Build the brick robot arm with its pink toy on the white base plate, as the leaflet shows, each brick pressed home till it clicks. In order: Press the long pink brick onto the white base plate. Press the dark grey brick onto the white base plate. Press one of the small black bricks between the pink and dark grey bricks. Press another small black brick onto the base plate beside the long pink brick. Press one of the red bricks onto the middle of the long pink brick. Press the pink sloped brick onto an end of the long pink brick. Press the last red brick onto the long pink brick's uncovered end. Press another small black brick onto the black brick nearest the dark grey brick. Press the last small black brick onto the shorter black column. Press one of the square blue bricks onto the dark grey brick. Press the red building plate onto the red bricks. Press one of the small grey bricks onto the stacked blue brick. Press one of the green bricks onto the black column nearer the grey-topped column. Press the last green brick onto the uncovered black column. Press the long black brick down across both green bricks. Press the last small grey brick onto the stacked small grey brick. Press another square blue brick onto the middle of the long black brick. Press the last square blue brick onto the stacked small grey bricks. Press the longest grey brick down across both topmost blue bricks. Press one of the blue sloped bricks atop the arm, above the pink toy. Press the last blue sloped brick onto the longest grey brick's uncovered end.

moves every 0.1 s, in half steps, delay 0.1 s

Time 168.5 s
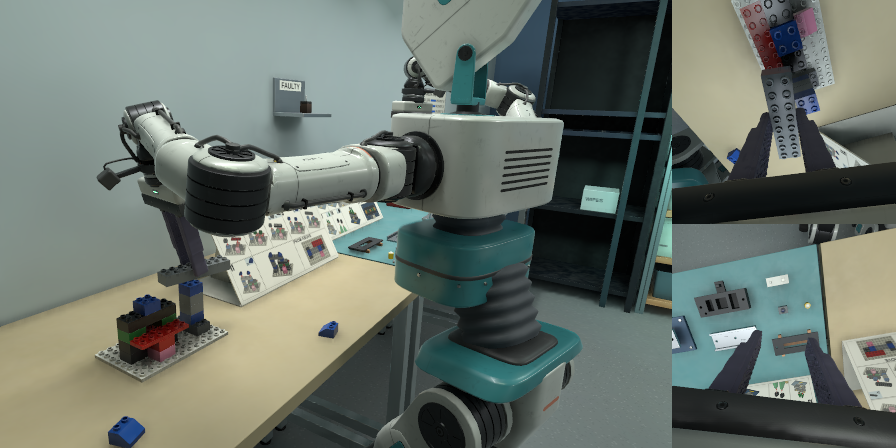C514 R557538584500600500424500435057e629492579 L436574441516597520420501560030e473522371

L468524494499490503500e494500501
L487516498e498502501
L496506500
hold
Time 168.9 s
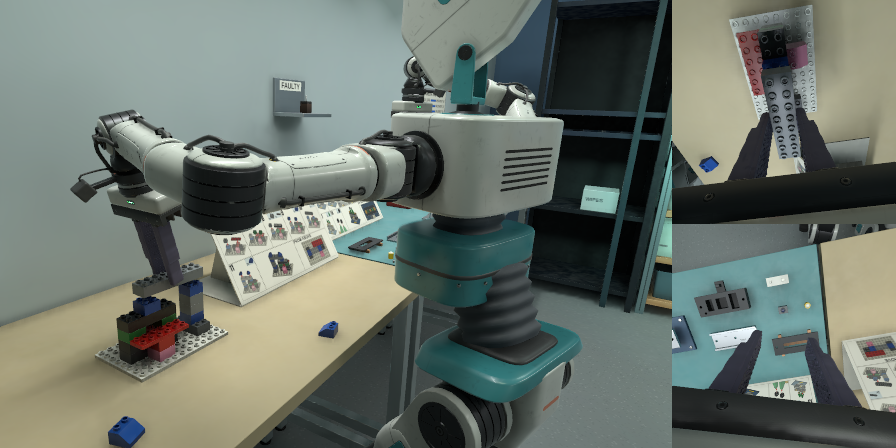C514 R557538584500600500424500435057e629493579 L430577439513597521415500553030e472522371

hold
L500508500500498500500
L499514498
L501510494500498500500
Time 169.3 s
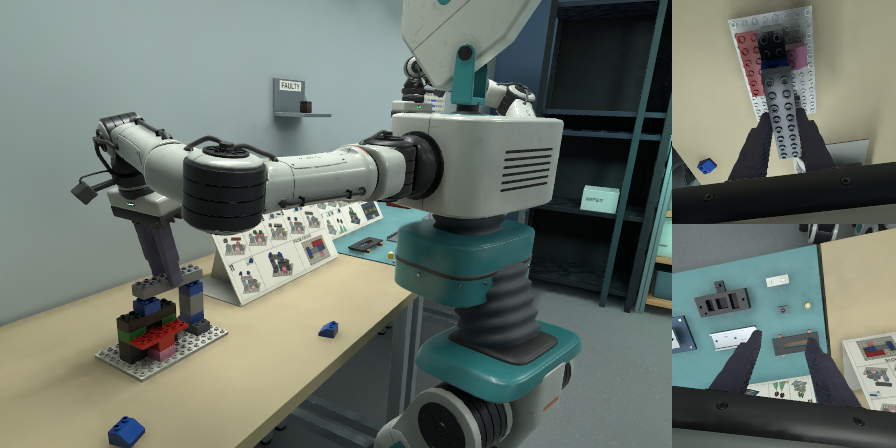C514 R557538584500600500424500435057e629493579 L430578439513597521415500552030e472522371

L502504496
L501502502
L498502504
L498502501
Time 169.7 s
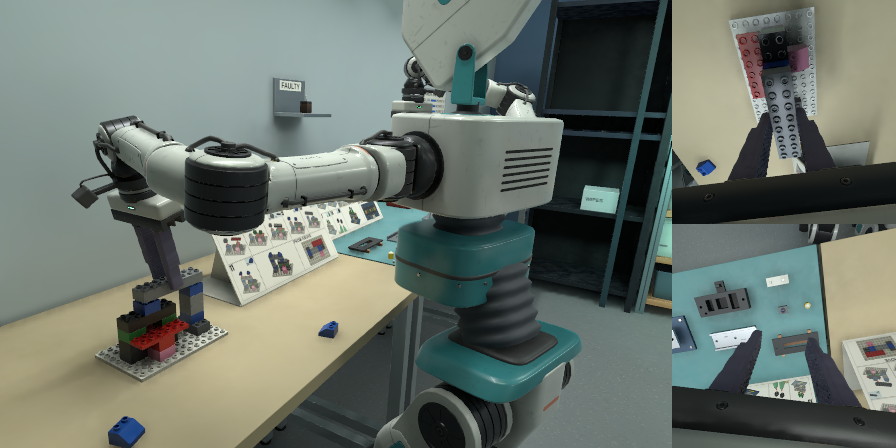C514 R557538584500600500424500435057e629493579 L430579439512597521414500551030e473522371

L500504496
L501508497
L499514498
L500520500
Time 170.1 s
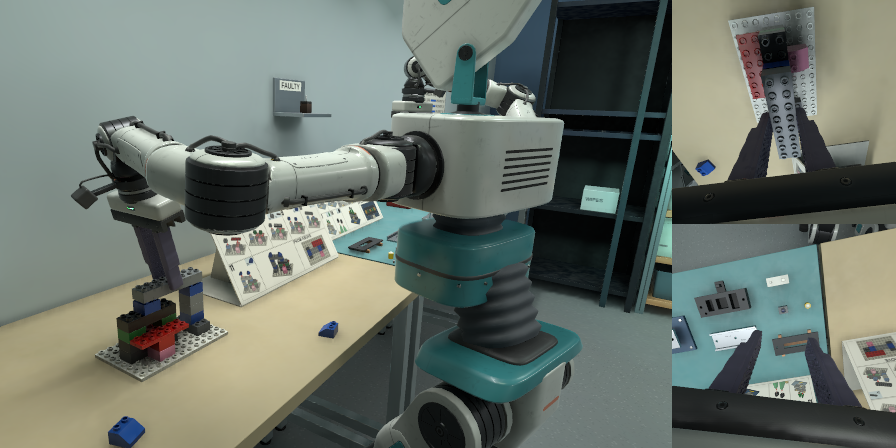C514 R558538584500600500424500435057e629493579 L430579439512597522414499551030e473522371

L500526500
L500530500
L500530500
hold
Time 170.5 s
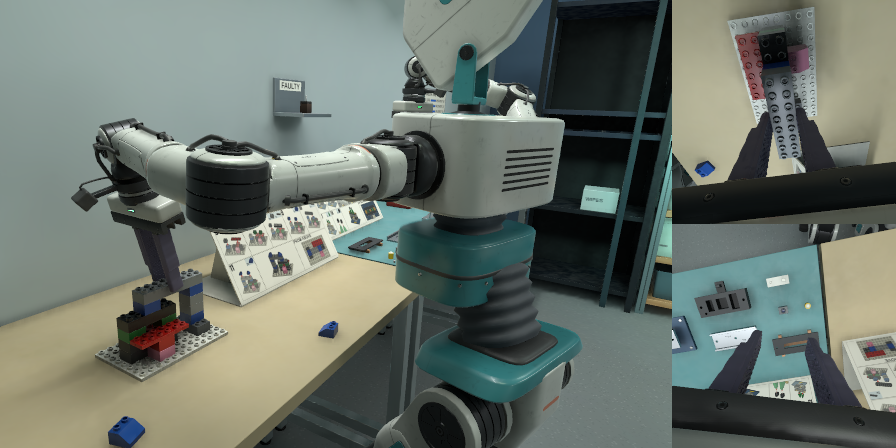C514 R558538584500600500424500435057e629492579 L430580439512597522414499552030e473522371

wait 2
L500518500
L499506503500500500515
L499504503500500500513
hold
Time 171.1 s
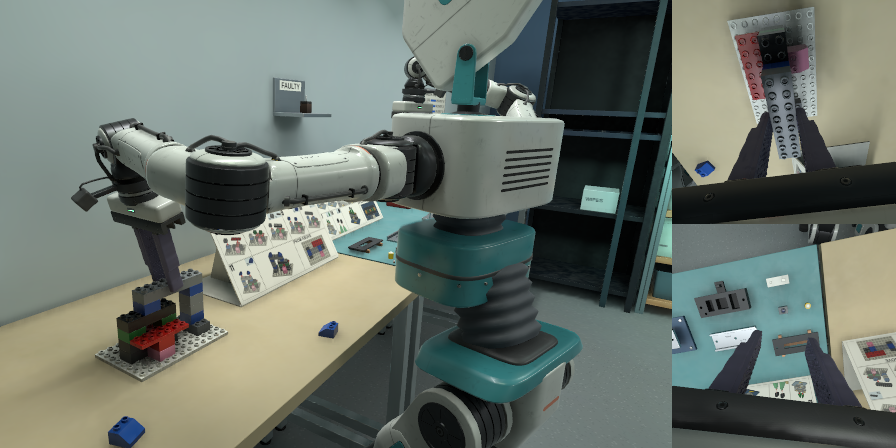C514 R558538584500600500424500435057e629493579 L430580439512597522414499552030e473522371

hold
L500498500
L500480500
L507462503499502498513
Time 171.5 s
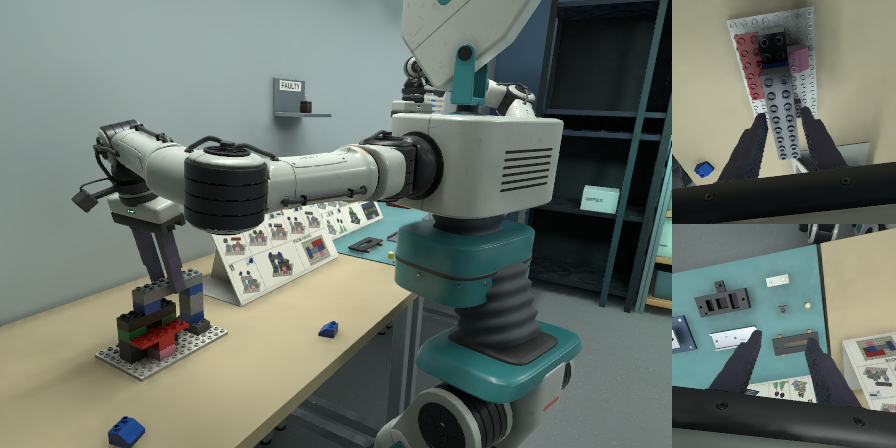C514 R557538584500600500424500435057e629493579 L430580439512597522414499552043e473522371

L531456509501508497500
L562460513505518497500
L593470518507536493500
Re498500501 L613480524510552489500e511510491
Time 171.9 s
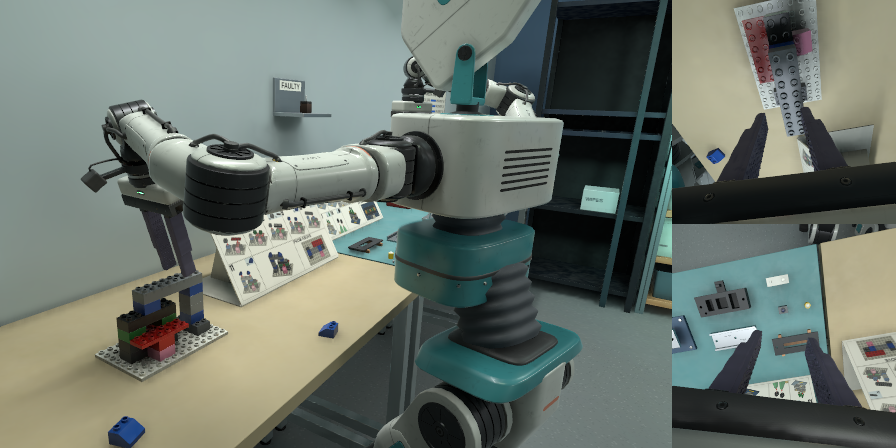C514 R557538584500600500424500435057e629493579 L439571441516596522420499560056e475522369

L623490525510558487500
L625494524510560487500
L627500523508560483500
L627504523507560481500
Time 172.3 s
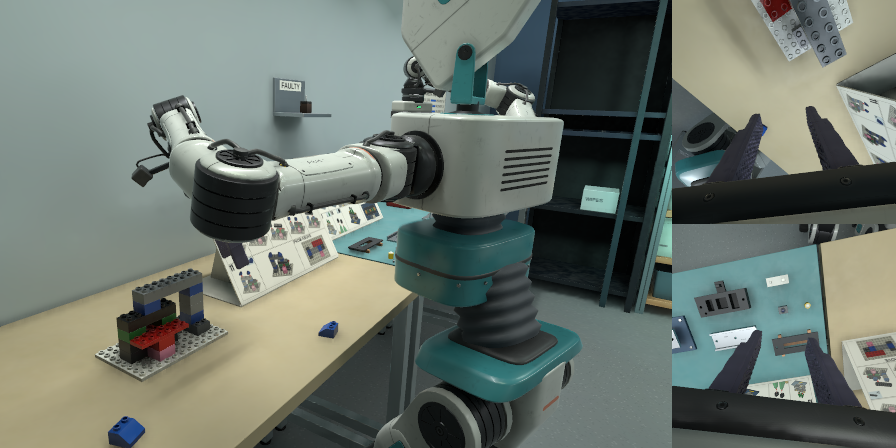C514 R557538584500600500424500435057e629493579 L462569446531593519447500585056e476523369

L623516521506560482500
L618530516503560482500
L606554512502560480500
L589574511500558481500
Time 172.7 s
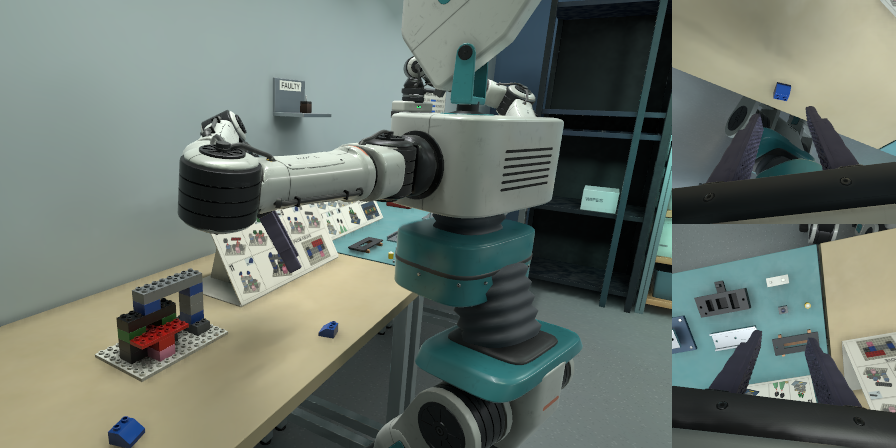C514 R557538584500600500424500435057e629493579 L488572450547588504490501599056e470522374

L562584506501548486500
L536584501501534490500
L516568499501518494500
L506546501
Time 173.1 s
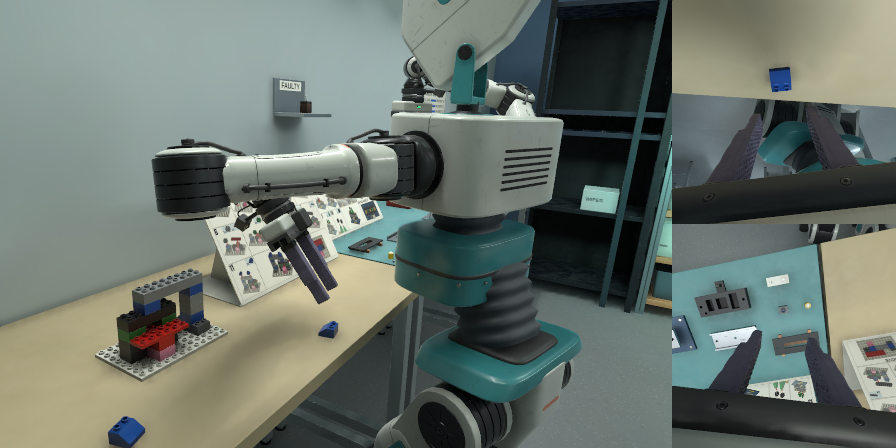C514 R557538584500600500424500435057e629493579 L503589452555582485525500597056e458524387

L501522502
hold
hold
L497520499500502500500
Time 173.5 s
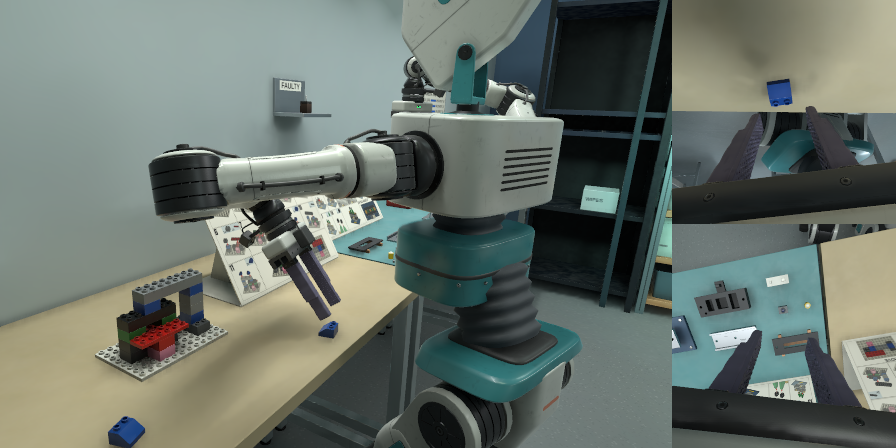C514 R557538584500600500424500435057e629493579 L503596452555582484528500596056e457525389

L497540499
L500544500
L500538500
L500526500
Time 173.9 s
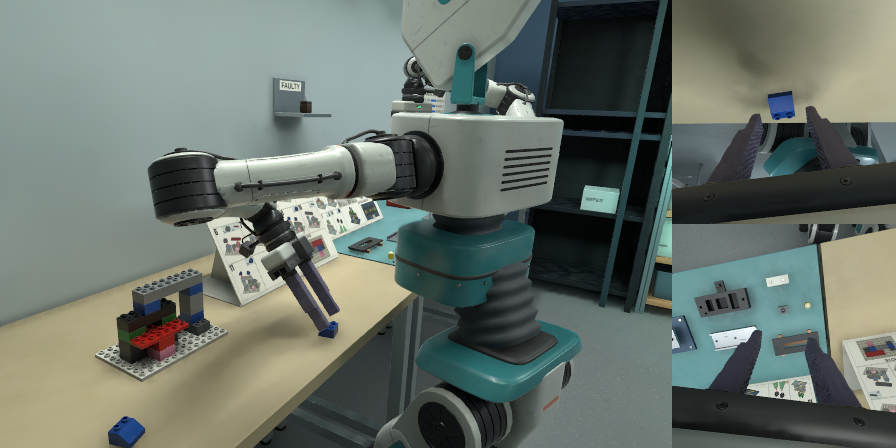C514 R557538584500600500424500435057e629493579 L503602452556581483529500596056e456526391

L501514502501500502460
L499504503501500502460
L500500500500500500460
hold
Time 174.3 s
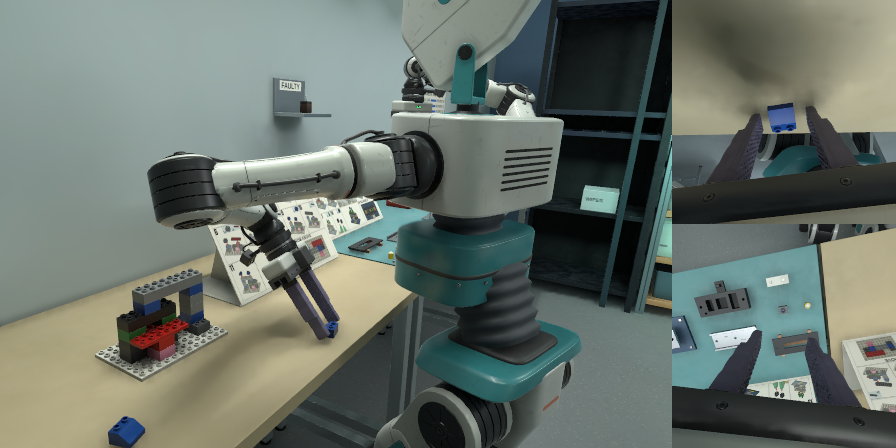C514 R557538584500600500424500435057e629493579 L503606452555582484529500596056e455527392

L500500500500500500465
hold
L500498500
L500480500
L499458498500496500500
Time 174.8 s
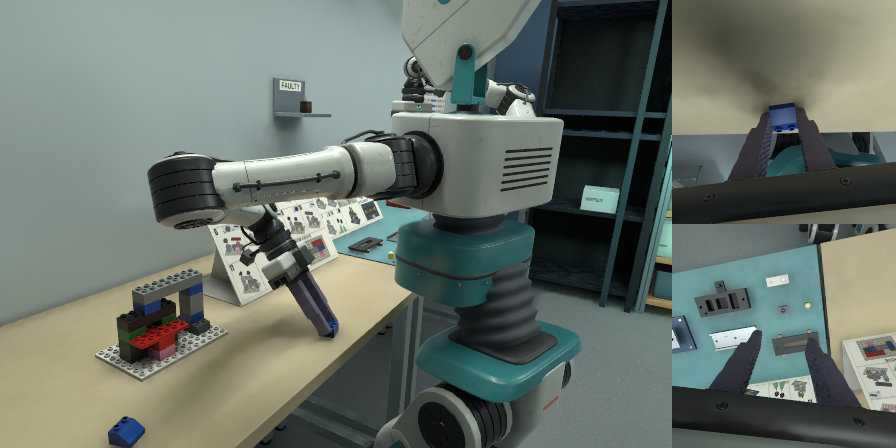C514 R557538584500600500424500435057e629493579 L503606452555582484529500596031e455527392

L496428500500486500500
L488402500499474498500
L471392495499462498500
Re500500500 L453396489499454498500e562492429
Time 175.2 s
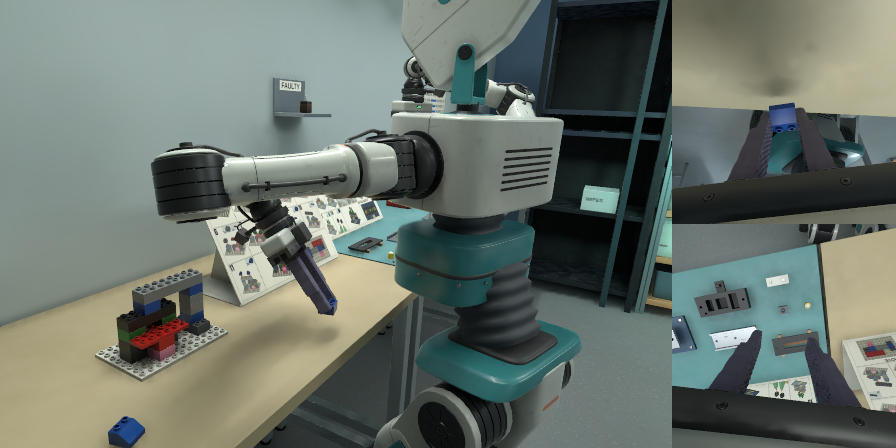C514 R557538584500600500424500435057e629493579 L501588452556582492515499599031e463522380

L430412485499450498500
L411432477499450498500
L395458471498450497500
L387476469499448498500
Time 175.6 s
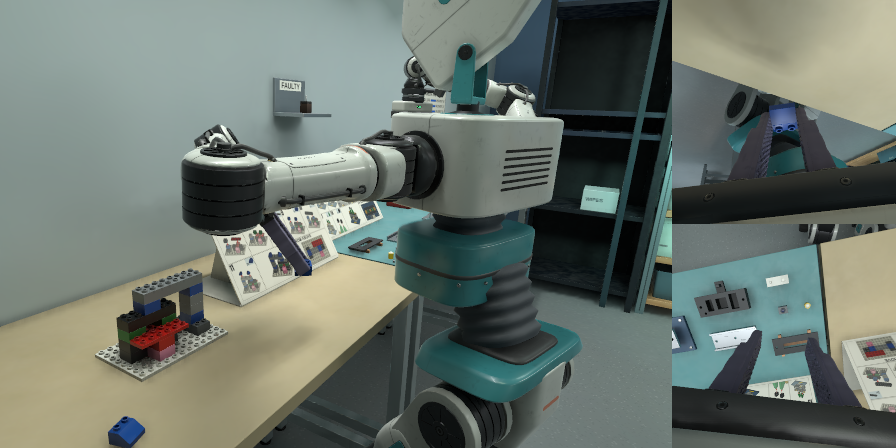C514 R557538584500600500424500435057e629493579 L485570448556582513478499597031e476523369

L381490467500448500500e529508482
L379498467498448501500
L379502467498448501500
L377504465498448501500
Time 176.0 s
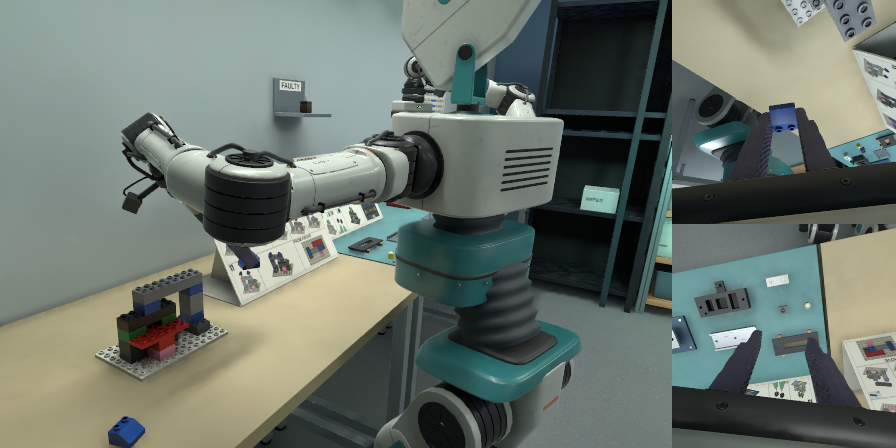C514 R557538584500600500424500435057e629493579 L463568442549581531447500584031e480523366

L376506463498450501500
L379506464498454501500
L396508468497466502500
L416512474498480504500
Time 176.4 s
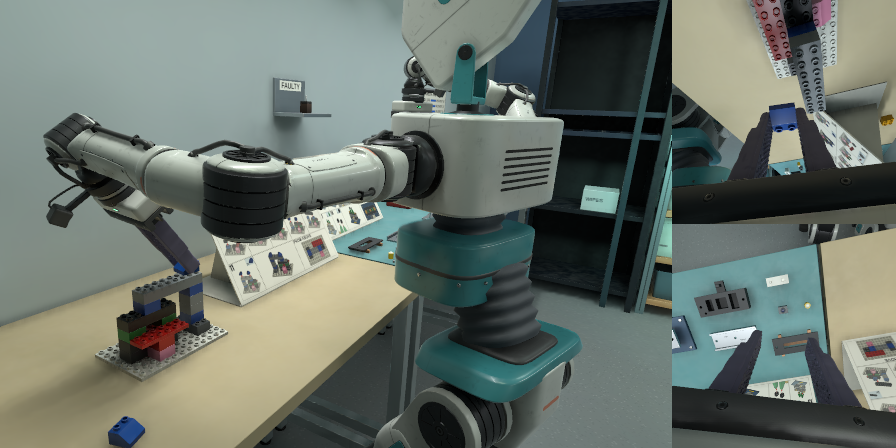C514 R557538584500600500424500435057e629493579 L437568434535581547420500560031e478522367

L446520484
L470524490
L488516496498498501500
hold
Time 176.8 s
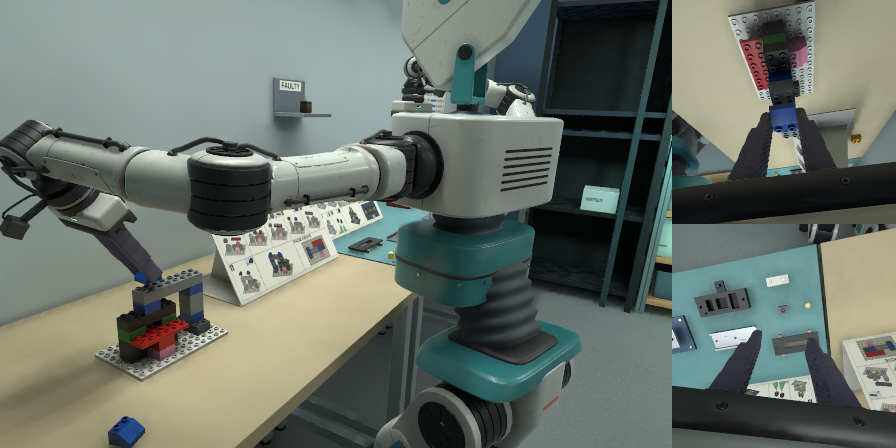C514 R557538584500600500424500435057e629493579 L424572430530582549415500553031e474522370

L500502500
hold
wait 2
L499502498
L498504497
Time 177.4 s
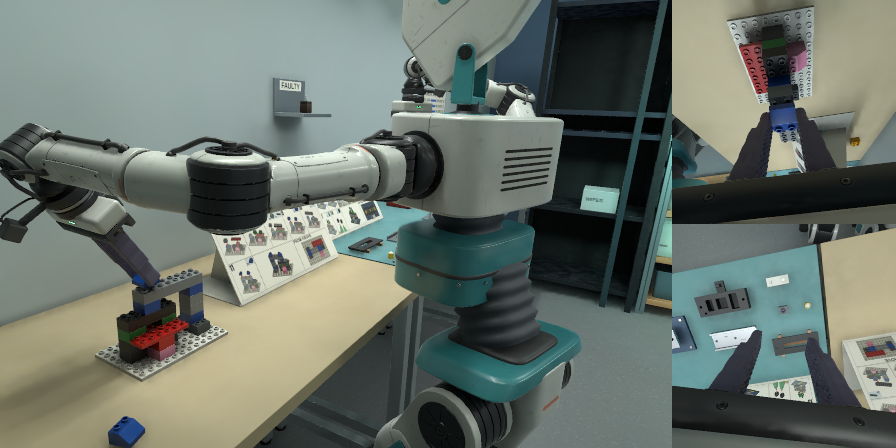C514 R557538584500600500424500435057e629493579 L424573430530582549415500552031e474522370

L498504497502500499500
hold
hold
hold
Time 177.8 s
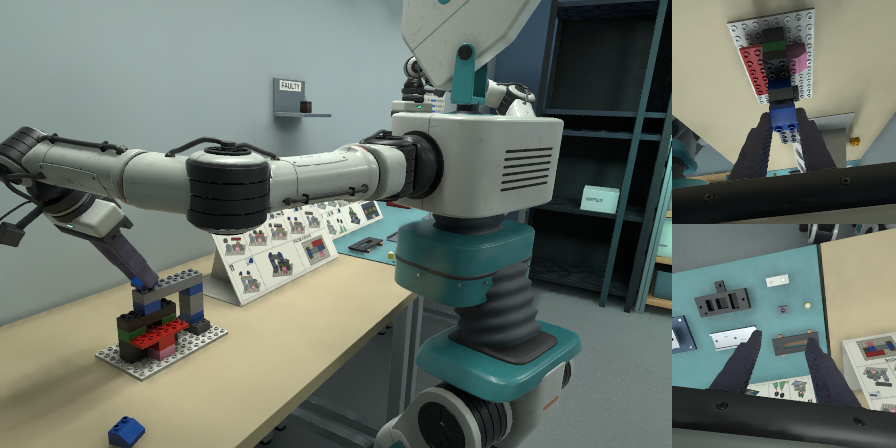C514 R557538584500600500424500435057e629493579 L424573429530582549415500552031e474522370

L500502500
L500506500498498501500
L502506499
L503502498
L498500501
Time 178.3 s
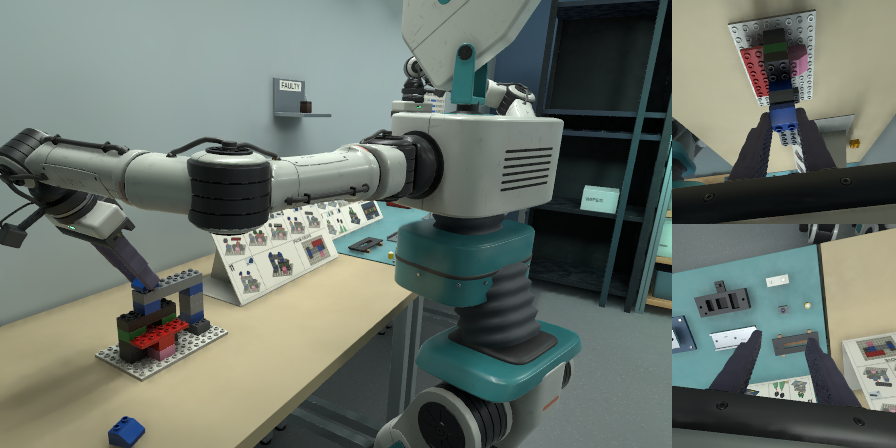C514 R557538584500600500424500435057e629493579 L424574429529582549414500551031e474522370

L496502505
L498502501
L501502494
L501508494
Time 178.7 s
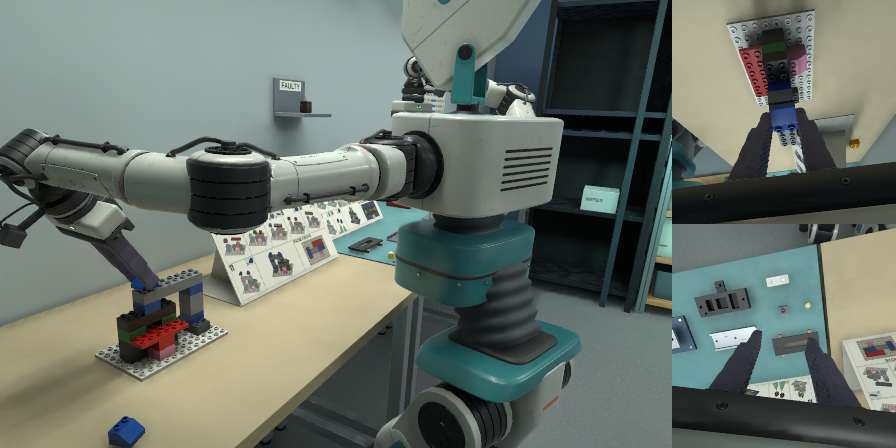C514 R557538584500600500424500435057e629493579 L423574430529582549414500552031e474522370

L500514500
L498520501
L498524501
hold
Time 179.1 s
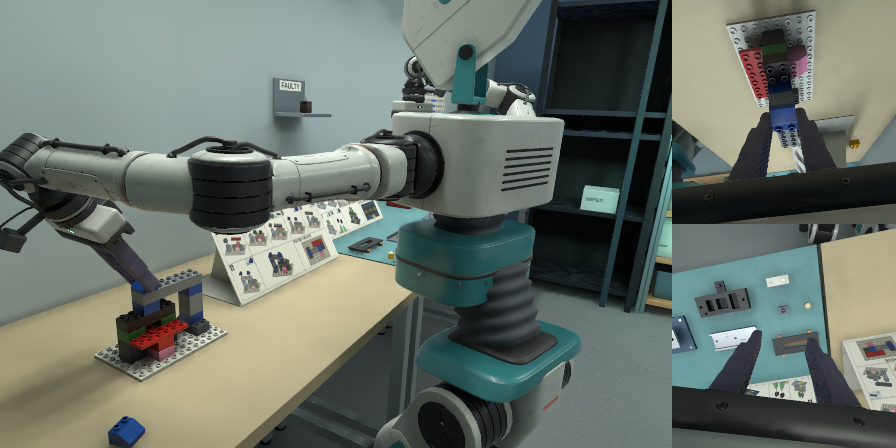C514 R558538584500600500424500435057e629493579 L424575429529582550414499551031e474522370

hold
hold
L499512503
L499506503500500500514
L499504503500500500512
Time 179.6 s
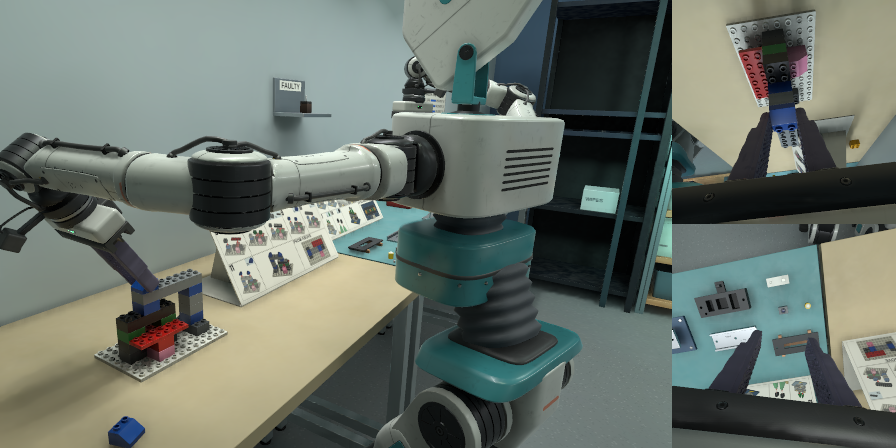C514 R558538584500600500424500435057e629493579 L424575429529582550414499551031e474522370

hold
hold
hold
hold
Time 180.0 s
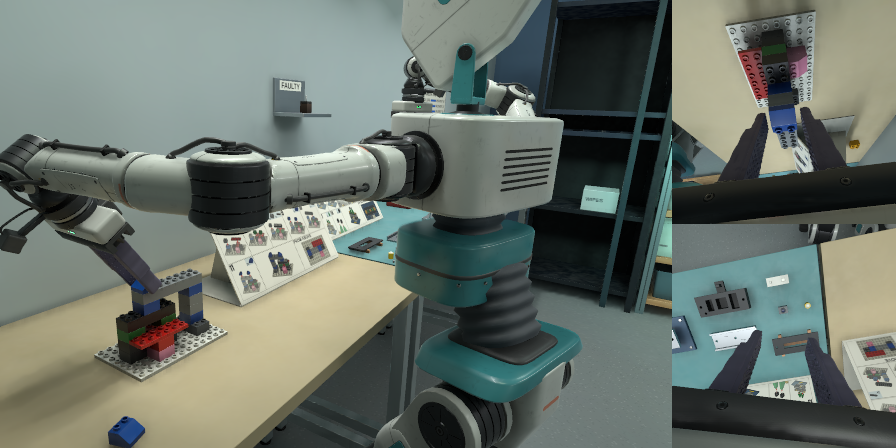C514 R557538584500600500424500435057e629493579 L423576430529582550414499551043e474522370

L500496500
L500480500
L501462494499496498513e502504496
L507456470494482501500e530506479
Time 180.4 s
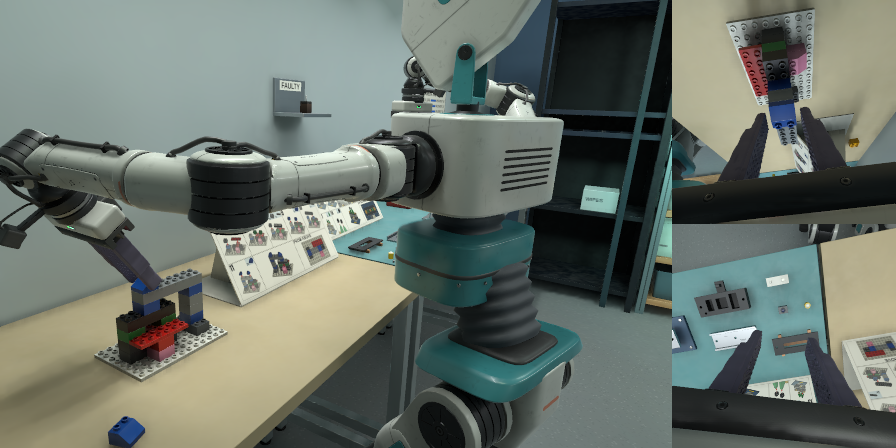C514 R557538584500600500424500435057e629493579 L423572429529582550414500550043e474522370

L512460443489464505500e561506458
L517472424483444506500e590504444
L518488414477428505500
L519498409475422501500
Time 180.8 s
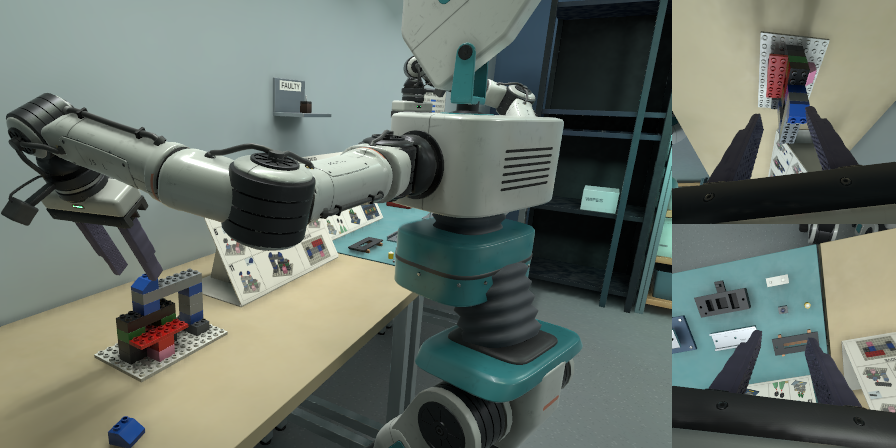C514 R557538584500600500424500435057e629493579 L427566414506589546401500513056e492523359

L520502406476422499500
L520510406475422494500
L523520408476422491500e567478487
L525538414477422486500e550476493
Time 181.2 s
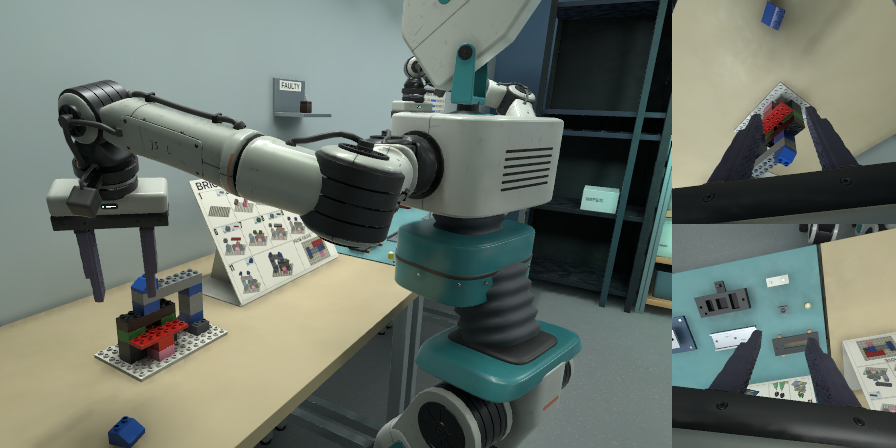C514 R557538584500600500424500435057e629493579 L431568394487596525411500455056e510518354

L523554423480422482500e533478496
L520568436481422481500
L517578452483422480500
L513584468487430480500
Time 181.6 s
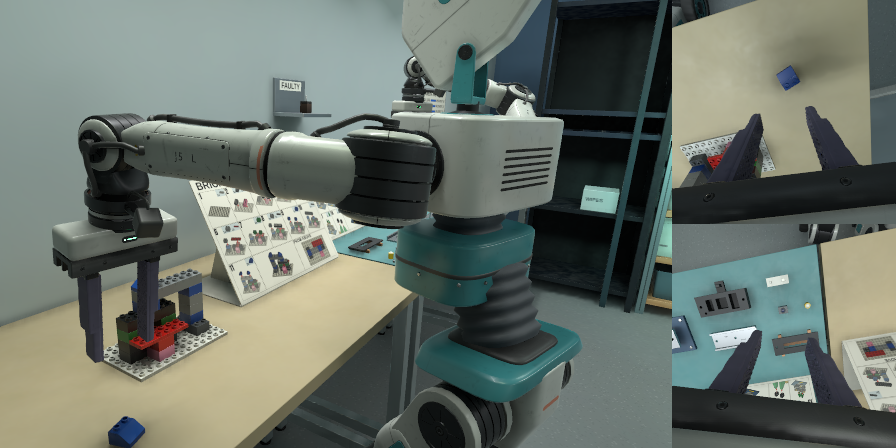C514 R557538584500600500424500435057e629493579 L435580380490599507445500416056e514514354

L509582480492442484500
L505566490496464490500
L504546495500486496500
L502522499e497510499
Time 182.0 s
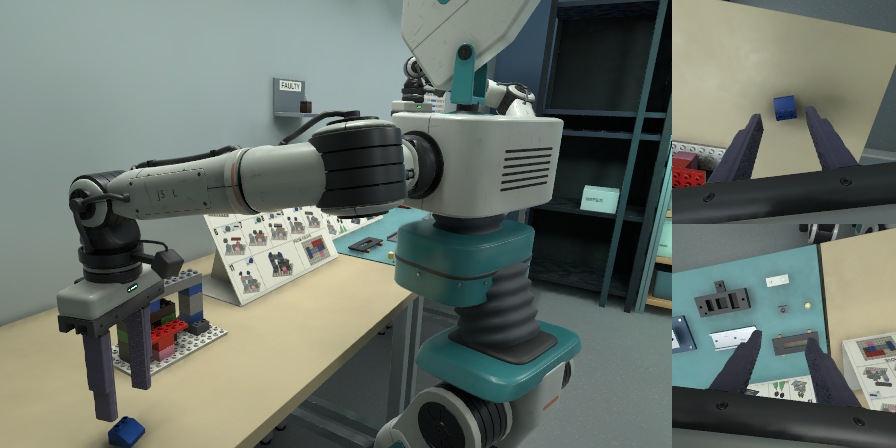C514 R557538584500600500424500435057e629493579 L437596377500600500478500402056e508513355

L500506500500500500500e502506499
Le502506499
hold
hold
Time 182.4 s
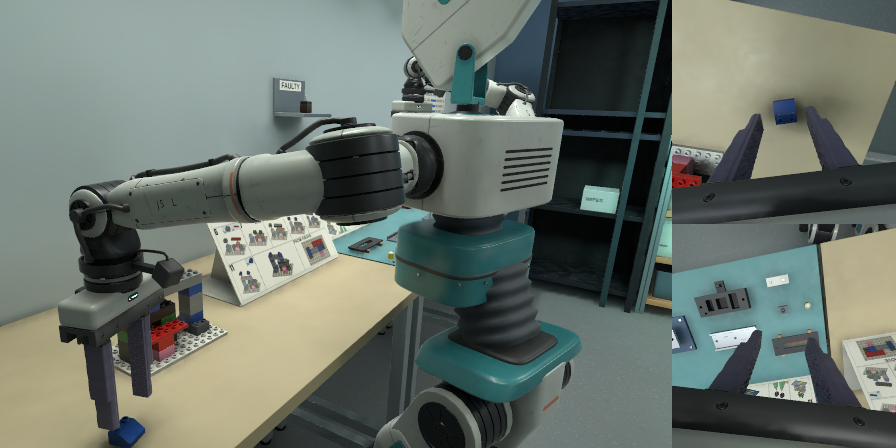C514 R557538584500600500424500435057e629493579 L437597376500600500478500402056e508514355

L498520501
L496538500
L496544500500502500500
L498538501
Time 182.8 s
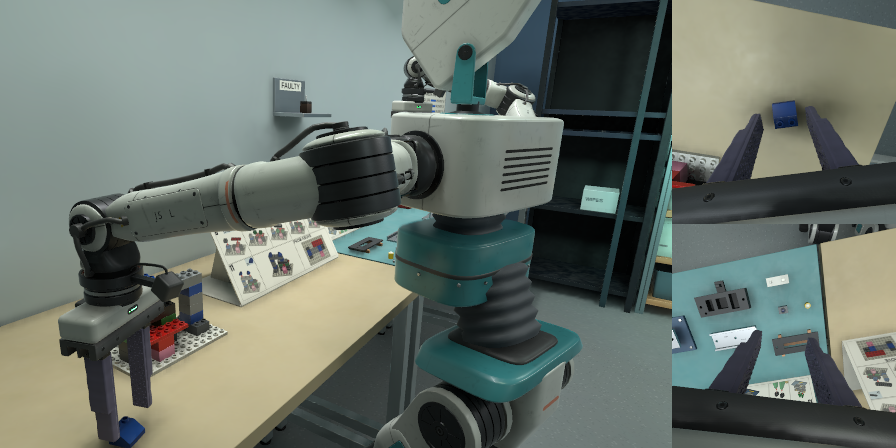C514 R557538584500600500424500435057e629493579 L437603376500600500478500402056e506515355

L500526500
L500512500500500500460
L500504500500500500460
L500500500500500500460
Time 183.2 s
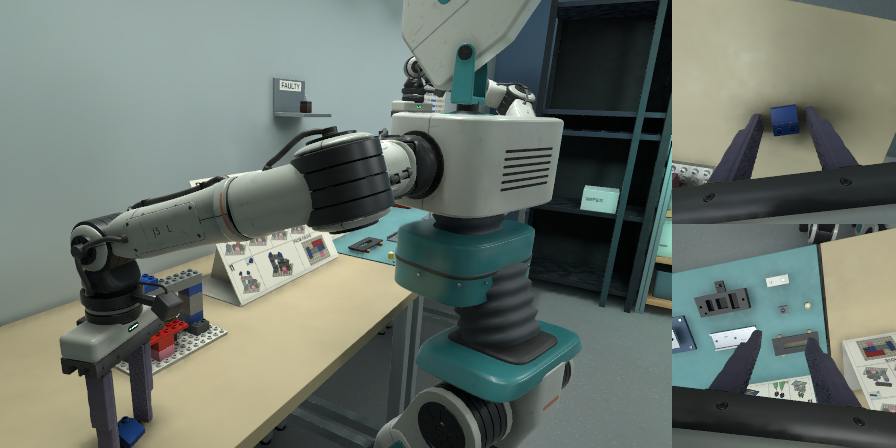C514 R557538584500600500424500435057e629493579 L437608377500600500478500403056e505516355

L500500500
hold
L500500500500500500460
hold
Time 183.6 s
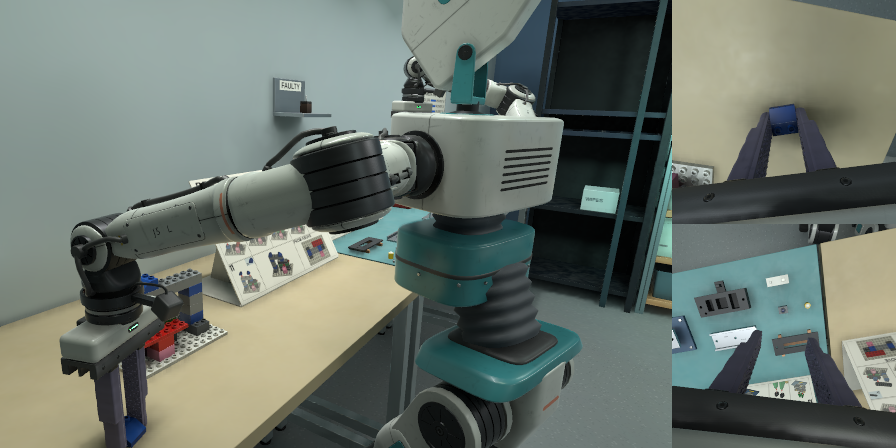C514 R557538584500600500424500435057e629493579 L437607377500600500478500403031e505516355

hold
L500496500
L500478500
L500454500500496500500
L500420504500484500500
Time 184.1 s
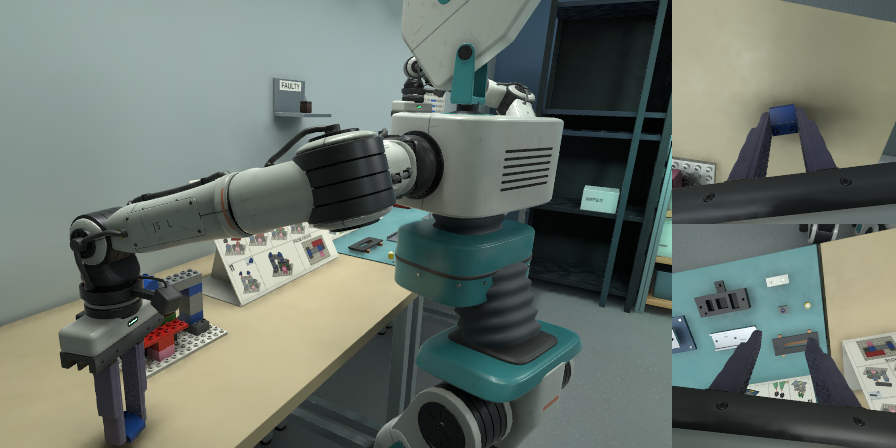C514 R557538584500600500424500435057e629493579 L437604377500600500478500402031e505516355

L500394512500470500500e518480498
L501384528500458500500e504480502
L500386549499450498500e487478506
L499404578499446498500
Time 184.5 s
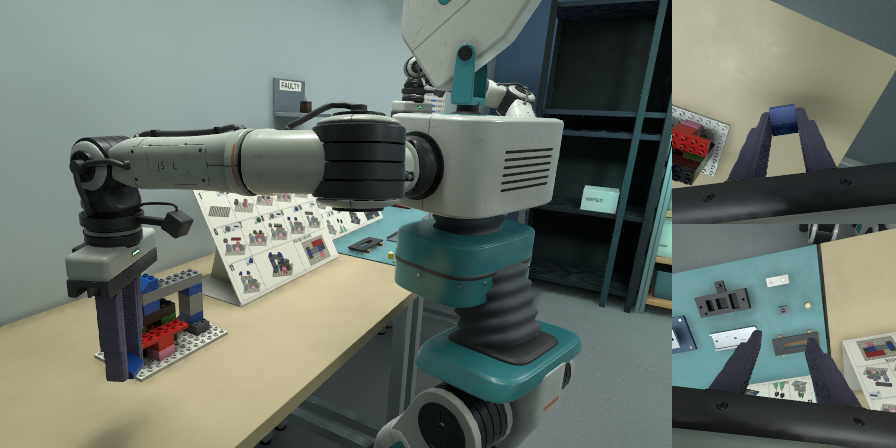C514 R557538584500600500424500435057e629493579 L437581381499600500503500400031e508511355

L499428602502444499500
L499454616502446499500
L498474626502446499500
L498490630502446499500
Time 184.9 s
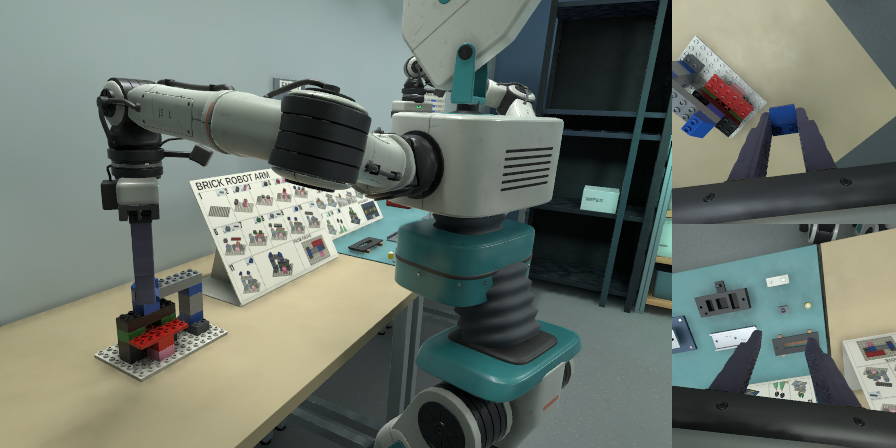C514 R557538584500600500424500435057e629493579 L436567403500600499542499409031e499507358

L498500630502446499500
L498506630503446501500e405530552
L497510629503448501500e404544561
L497514617501460502500
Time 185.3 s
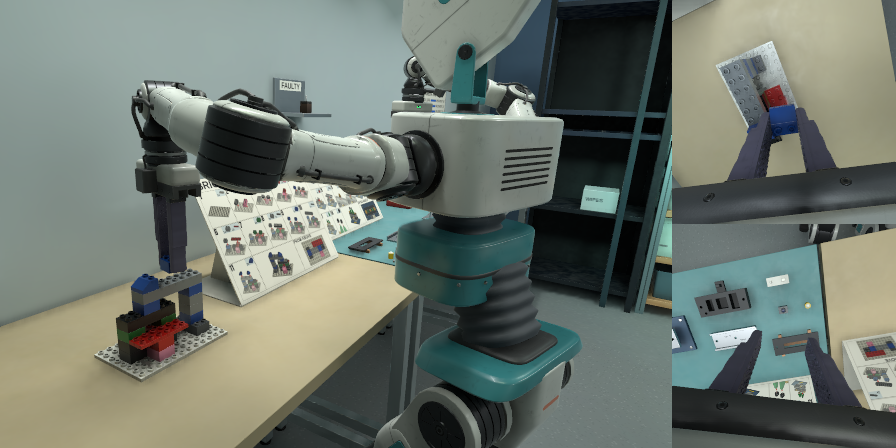C514 R557538584500600500424500435057e629492579 L436567431500600499575500433031e479510368

L499524597500472500500
L498530562
L499532529503494501500
L501520509
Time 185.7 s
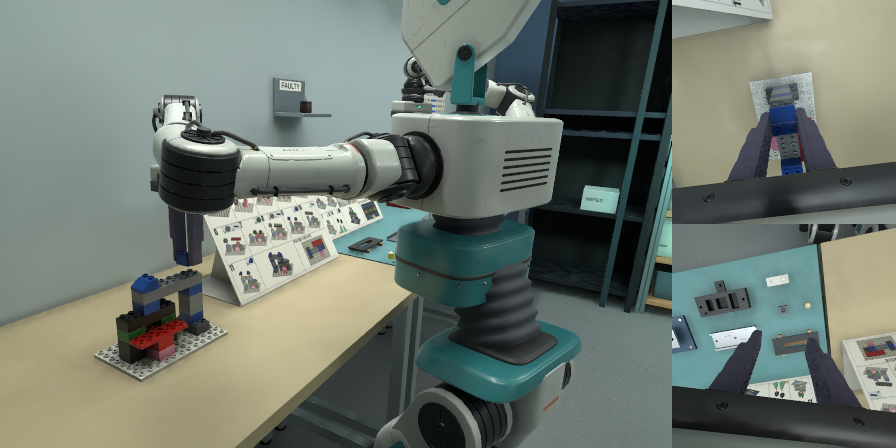C514 R557538584500600500424500435057e629493579 L436574449500600500585499448031e463519381

hold
hold
L501508497500502500500
L500514496
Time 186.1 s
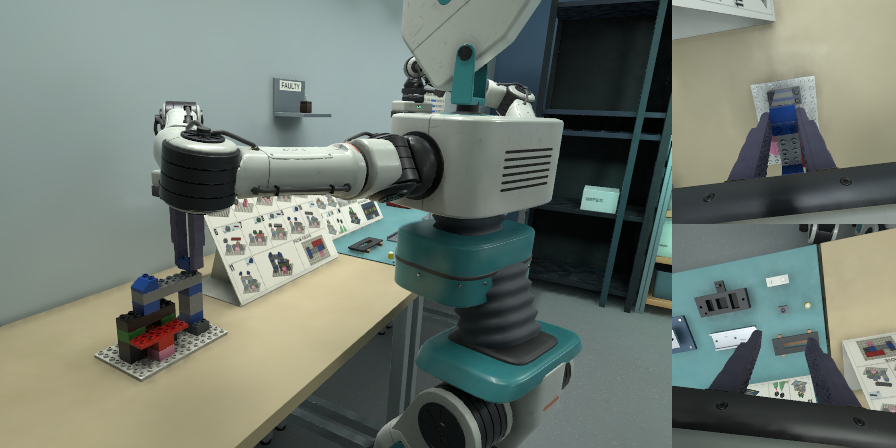C514 R557538584500600500424500435057e629493579 L436574450500600500585500448031e463519381

L497512499
L497506502
L499504498
L502504496
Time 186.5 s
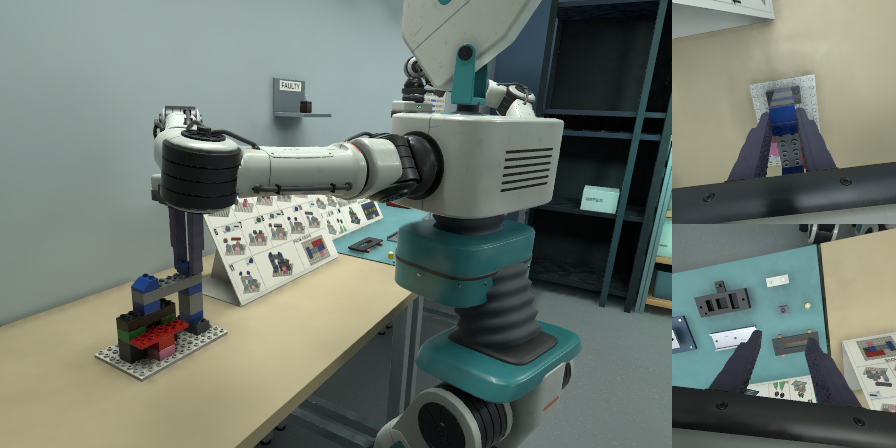C514 R557538584500600500424500435057e629493579 L435576449500600500585500447031e464519380

L502504499
L499506503
L501510502
L502518499
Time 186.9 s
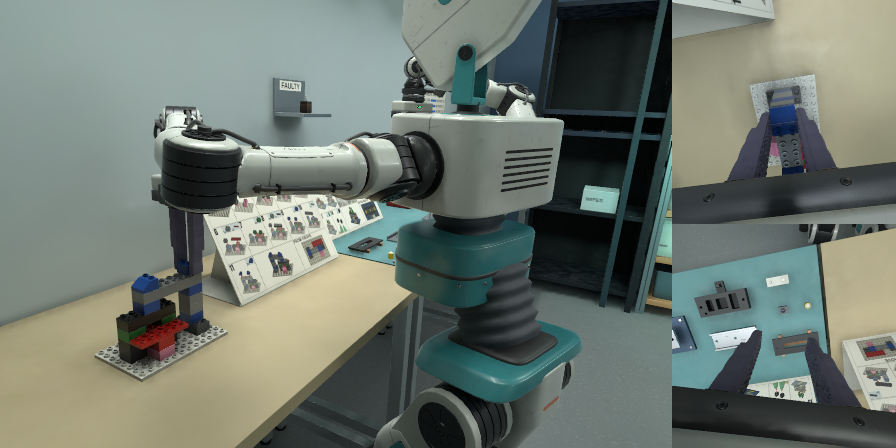C514 R557538584500600500424500435057e629493579 L435576449500600500585500447031e464519380

L502524499
L502524499
hold
hold
L500514500
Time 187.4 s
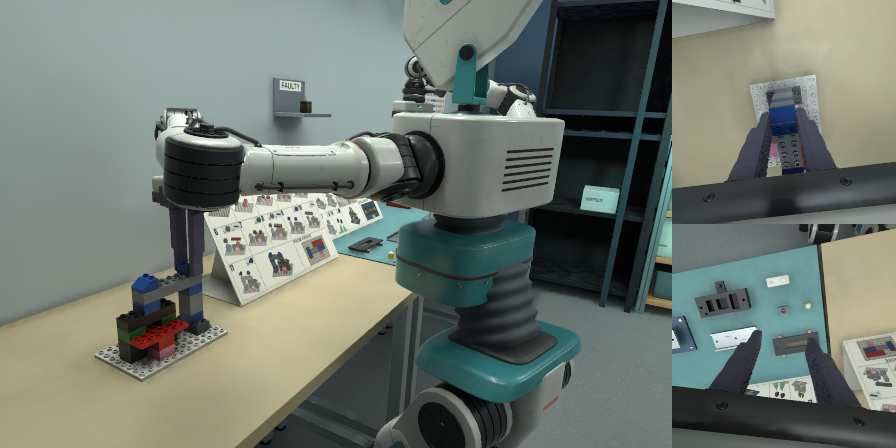C514 R558538584500600500424500435057e629493579 L435577449499600501585501447031e464518380

L499506503500500500514
L499504503500500500512
hold
hold
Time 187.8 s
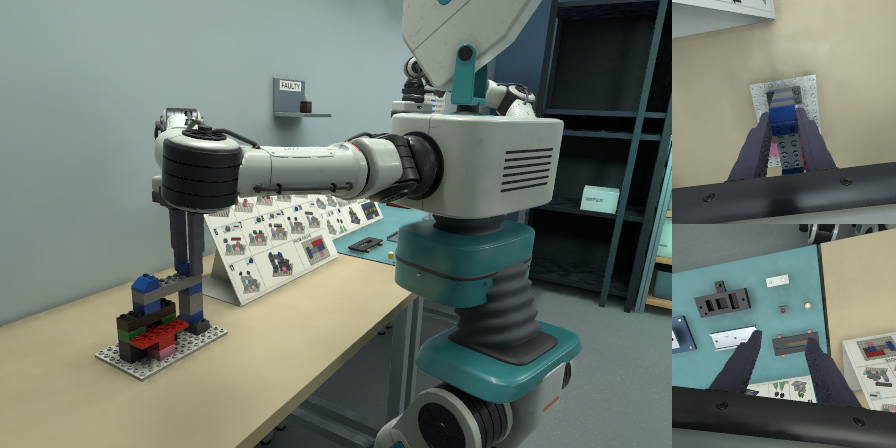C514 R557538584500600500424500435057e629493579 L435577449499600501585501447035e464519380

hold
hold
L500498500
L500486500
